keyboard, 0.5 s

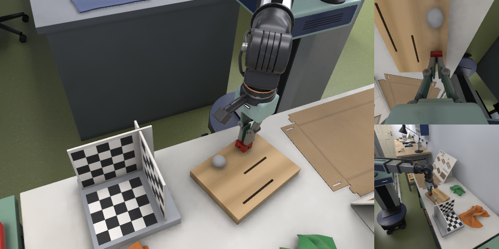R 151 554 483, 0 100 0, -64 0 77, 4. Camera 615, 2 73 68, 100 -3 0

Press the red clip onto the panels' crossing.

> a32 r60 s9 e2 x4
